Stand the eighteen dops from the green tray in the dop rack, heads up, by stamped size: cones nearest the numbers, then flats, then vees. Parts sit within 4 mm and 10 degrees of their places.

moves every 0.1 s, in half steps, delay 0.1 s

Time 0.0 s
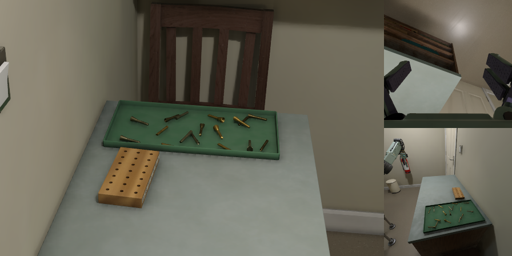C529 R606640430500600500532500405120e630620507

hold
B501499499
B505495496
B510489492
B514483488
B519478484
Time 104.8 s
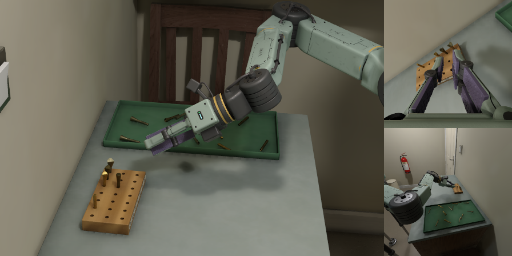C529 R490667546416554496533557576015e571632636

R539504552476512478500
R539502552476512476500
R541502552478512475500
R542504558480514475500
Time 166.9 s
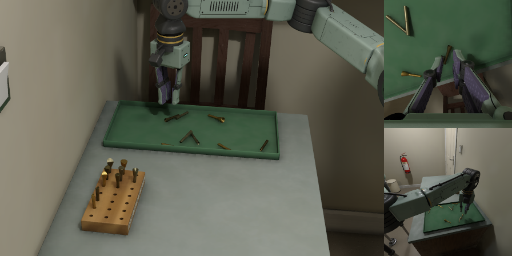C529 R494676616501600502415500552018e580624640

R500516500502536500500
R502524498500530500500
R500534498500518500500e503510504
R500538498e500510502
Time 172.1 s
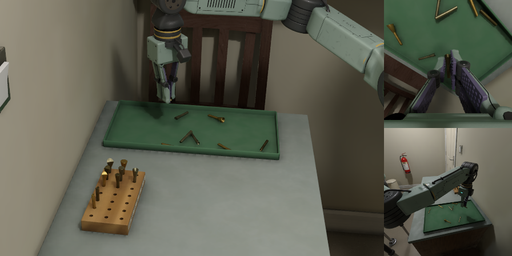C529 R493669608501600501421502438008e575623638

R499498482500464500500
R499498482500464502500
R497498480501464504500
R497500480501464506500e500498500
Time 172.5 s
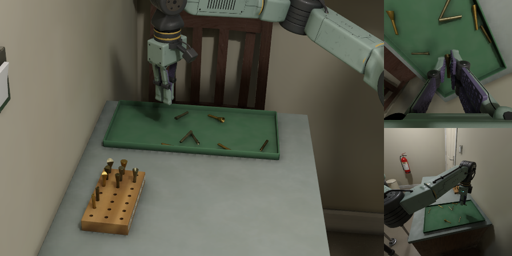C529 R492668604500600502441501419008e574624637

R497500480501464506500e502498502
R499498482501464506500e502500502
R499498480501464506500
R499500482503466506500
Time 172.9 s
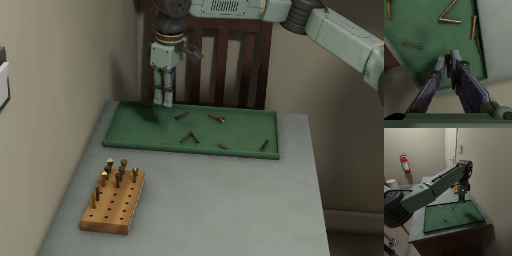C529 R492668600494600502465500406008e575624637

R498500490503480504500
R499500496
hold
hold
R499500492500484502500
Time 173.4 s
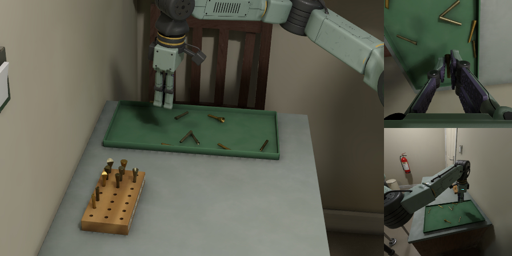C529 R491668598492600503474501404008e575624637

R497500482503468506500
R496500478505464507500
R496500476505464507500e500496500
R496500476505464507500
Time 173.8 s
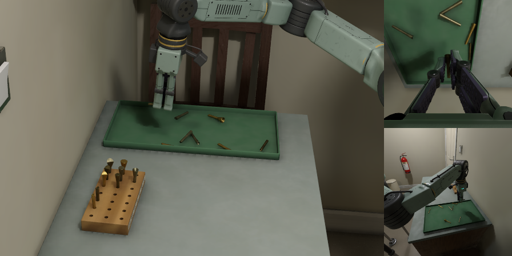C529 R491668595488599503495503400008e574625638

R496500476505464507500
R498500476505464507500
R496498476507466507500
R494498477509466507500
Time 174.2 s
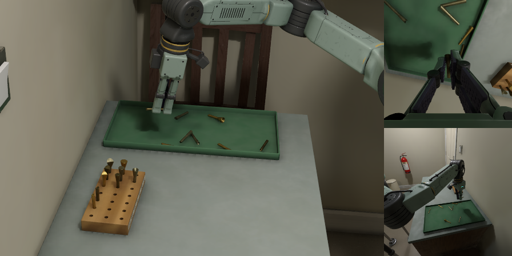C529 R490668589482598504521508403008e574625637

R494500475509464507500e497496496
R494502477510466509500e500496498
R496500474510466509500e500498498
R496498474510466509500e498498498
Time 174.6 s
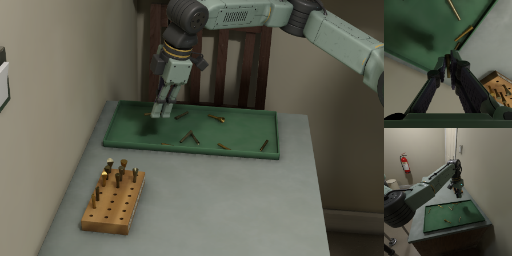C529 R489668584475597505545517412008e573625637

R498500476510464509500e498498498
R498500476511466506500
R498500476513466508500
R496498474513466508500
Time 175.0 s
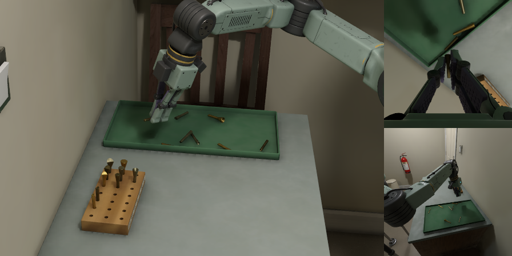C529 R488668579468595506565526429008e573624636

R496498476513466508500
R496498476513466508500
R496498476513468508500
R494498477515468508500e495488495
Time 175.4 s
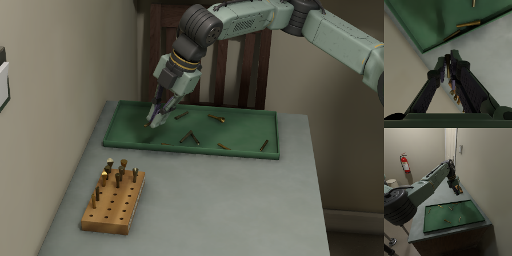C529 R487668574461592507579537451008e572624635

R494498477516468510500e495486493
R494500475516468510500
R494500475517468507500
R496500474517470507500
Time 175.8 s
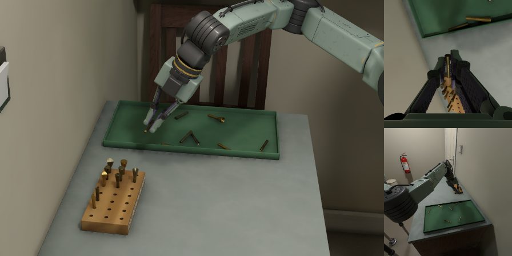C529 R486667568454588507585547475008e570622634

R498500474520470509500
R498500476520470509500
R498500476519470507500
R496500476519470507500e494484491
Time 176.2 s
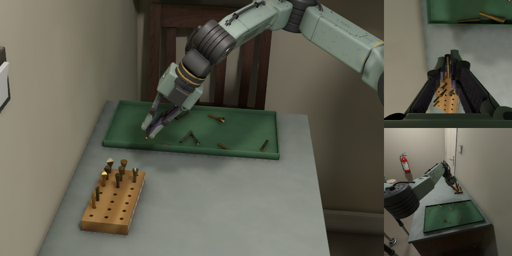C529 R485667563447584509584553503008e569620632

R496500476522470509500e494480489
R496498476522470509500
R496498476522472509500
R498500476524472508500
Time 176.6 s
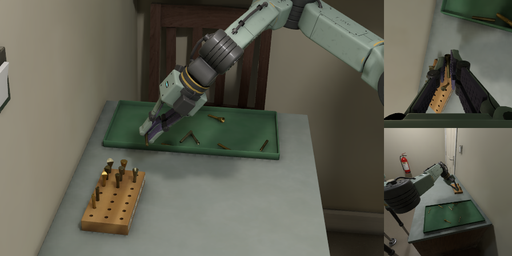C529 R484667558440579509578556529008e567616630

R498498476524472508500
R496498476524474508500
R496498478523474506500
R496498478525474506500
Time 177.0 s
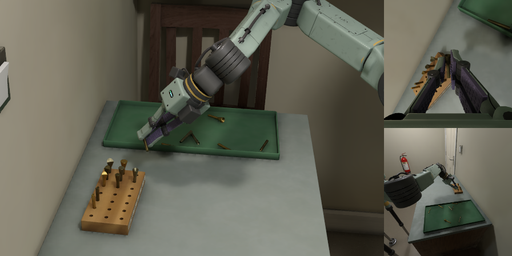C529 R484667553433574510566552554008e565613626

R497500480526474508500
R497498480526474508500e490494486
R496498478528476508500e486508488
R497498480528476508500e486504486
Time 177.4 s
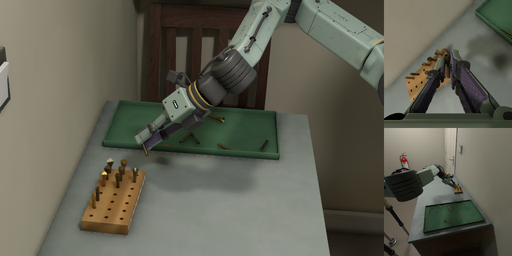C529 R483667548428568511551542575008e562612623

R497500480528476508500e489492484
R497498480528476508500e488498486
R497502482528478508500e486514488
R497500482530480507500e485504484
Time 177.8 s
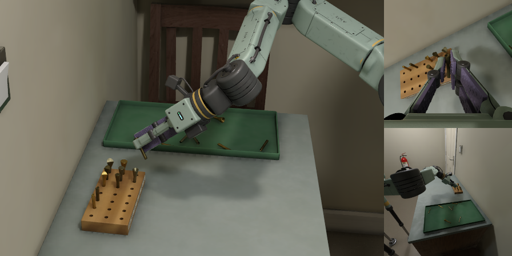C529 R482666544422562511534527590008e560612620

R497500480530480507500e486490478
R497498482530480507500e487496482
R495500481528482508500e483514485
R491500469519490519500e473520472
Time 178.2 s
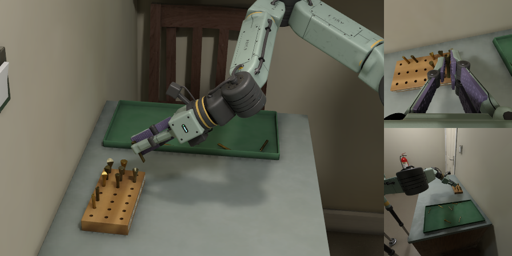C529 R481666540417555512519507598008e557612617

R489500457511496531500e462520456
R493500457506500537500
R496506466504500538500
R499520480504500538500
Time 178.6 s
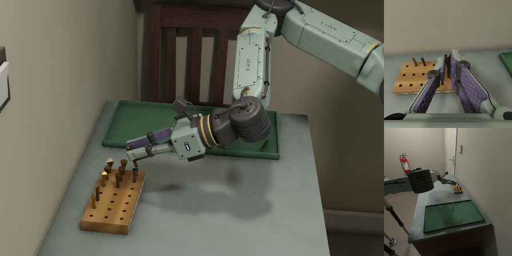C529 R479666532407534513515503599008e549617607

R499530492504500536500
R501532496502500526500
R501528496500498514500
R502522498501500506500
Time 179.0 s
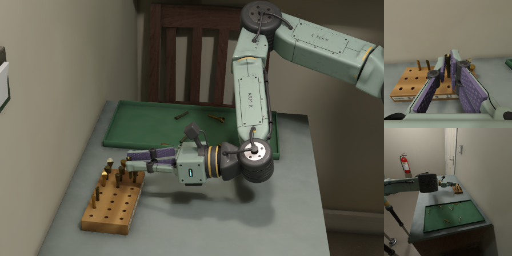C529 R479672530402512514514504599008e544625602

R502518500500500502500
R502514500
R500508500
hold
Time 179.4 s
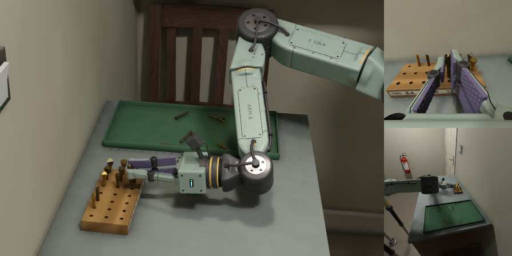C529 R480676530401511513514504599008e543627601

hold
R500500500
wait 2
R502504500
R502506500
R502506500
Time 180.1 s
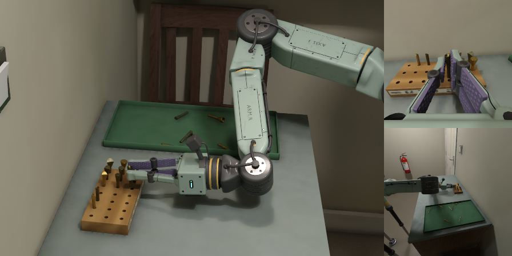C529 R480677530401511513514504599008e543627601

hold
hold
hold
R500500500504500499500
hold
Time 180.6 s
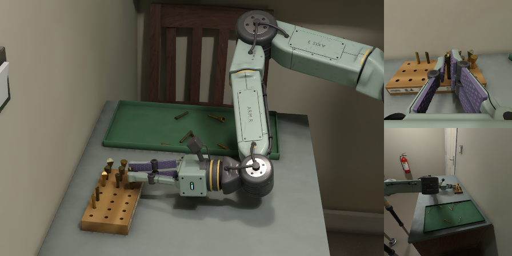C529 R480677529401511513514504599008e543627601

R500498500504500499500
hold
hold
hold
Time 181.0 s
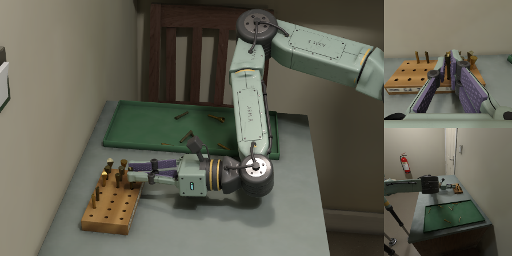C529 R480677529402511514514501599008e543627600

R502500500498500500500
hold
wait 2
R500506500
R498512500
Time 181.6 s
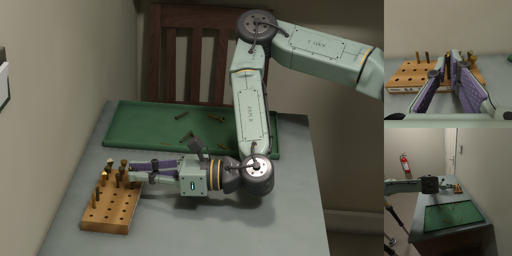C529 R480677529402511513514502599008e543627601

hold
hold
hold
R500504500
R502508500
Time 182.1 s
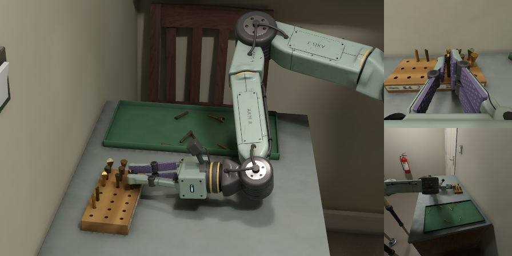C529 R480679529402511513514502599008e543628600

R502506500
hold
hold
R500500500498500500514
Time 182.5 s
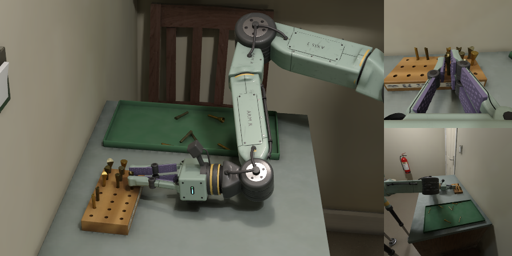C529 R480680529402511513514502599008e543629600

R500500498500500500507
R500500498500500500500
R502500500
R512498500
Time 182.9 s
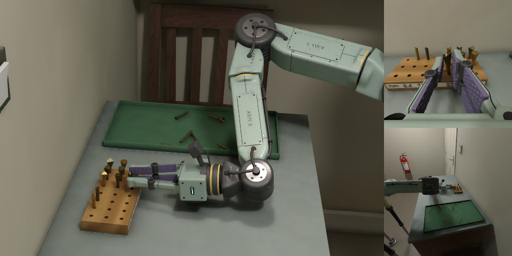C529 R480680529402511513514502599015e543629600

R522494500
R526476500e503480504
R522462498e505470503
R514470498
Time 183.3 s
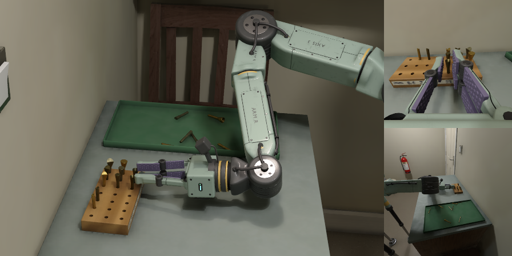C529 R485675529401511513514503599015e543625601

R504490499
hold
hold
R500488500497498494507
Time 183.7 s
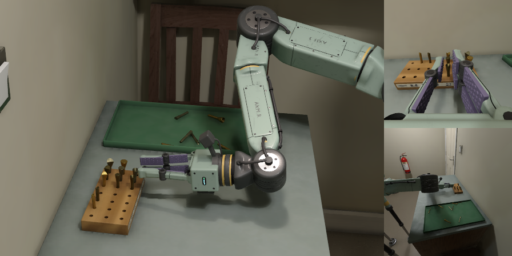C529 R486674529402511513514502599015e544625601

R498478502493496485500
R501474506490494477500
R506474509487492470500
R511478518486490466500
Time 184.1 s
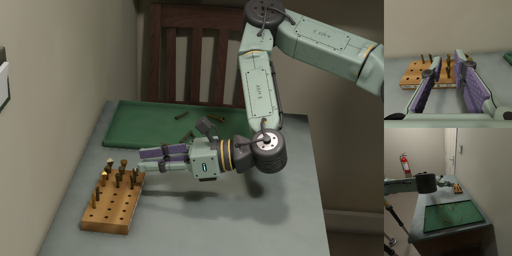C529 R486669530404527508511507599022e549619609

R517482530486490466500
R519492539484492466500
R519498543483496468500
R516500536478504477500
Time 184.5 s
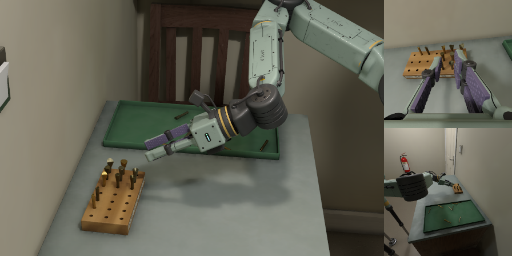C529 R490667538414550499508517598022e562615624

R510500527473512482500
R508502523469516485500
R508502525469516487500
R508502527471516486500
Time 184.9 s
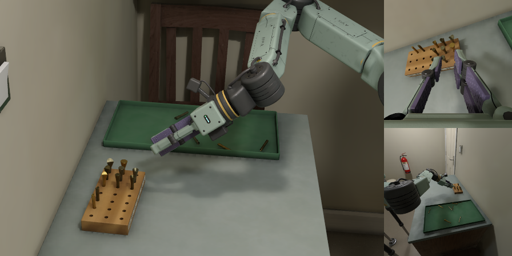C529 R492667543420559495521536591022e569620632

R508502527471518484500
R510504527473520482500
R512502526475520484500e524514520
R513500530473522484500
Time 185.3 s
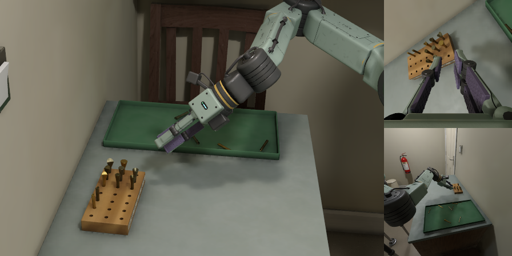C529 R495667549427567493538550578022e574625637

R513500532475522482500
R513502530477522482500
R513502530477524484500
R515502532477524484500
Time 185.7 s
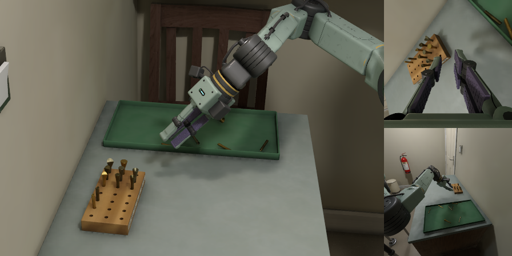C529 R498667556434575491557557559022e579629641

R516500534479524481500
R516500536479526481500
R516500534481526483500
R515502532483526483500e518502509
